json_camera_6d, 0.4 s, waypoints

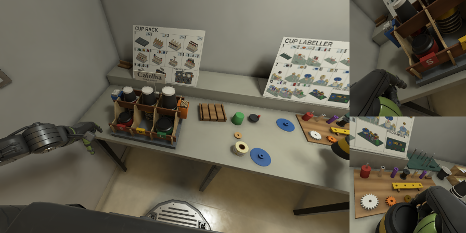R 718 109 519, -3 51 86, 81 -50 32, 49, tips 15 4 125, 15 93 127, 6 44 63, -10 41 57, -22 41 52. L -334 102 569, 0 64 77, 3 77 -64, 61, tips 15 5 125, 15 -99 126, 6 -43 74, -10 -40 66, -21 -39 60. Base. Head 8 50. Camera 600, 0 -64 -77
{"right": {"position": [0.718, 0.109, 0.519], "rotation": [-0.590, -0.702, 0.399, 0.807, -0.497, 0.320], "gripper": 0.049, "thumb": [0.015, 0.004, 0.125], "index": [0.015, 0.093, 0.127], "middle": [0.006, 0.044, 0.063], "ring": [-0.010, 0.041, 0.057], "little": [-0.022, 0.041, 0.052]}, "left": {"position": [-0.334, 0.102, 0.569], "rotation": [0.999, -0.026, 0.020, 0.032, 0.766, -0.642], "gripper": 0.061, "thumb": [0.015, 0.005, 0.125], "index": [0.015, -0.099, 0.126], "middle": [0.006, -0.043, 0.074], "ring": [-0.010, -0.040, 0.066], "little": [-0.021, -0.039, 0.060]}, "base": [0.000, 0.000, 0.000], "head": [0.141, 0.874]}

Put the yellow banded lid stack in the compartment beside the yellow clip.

{"right": {"position": [0.698, 0.070, 0.473], "rotation": [-0.598, -0.694, 0.402, 0.801, -0.501, 0.328], "gripper": 0.034, "thumb": [0.015, 0.013, 0.125], "index": [0.015, 0.086, 0.128], "middle": [0.006, 0.045, 0.063], "ring": [-0.010, 0.043, 0.056], "little": [-0.022, 0.042, 0.051]}, "left": {"position": [-0.334, 0.102, 0.568], "rotation": [0.999, -0.031, 0.021, 0.037, 0.765, -0.642], "gripper": 0.060, "thumb": [0.015, 0.004, 0.125], "index": [0.015, -0.099, 0.126], "middle": [0.006, -0.043, 0.074], "ring": [-0.010, -0.040, 0.066], "little": [-0.021, -0.039, 0.059]}, "base": [0.000, 0.000, 0.000], "head": [0.142, 0.873]}
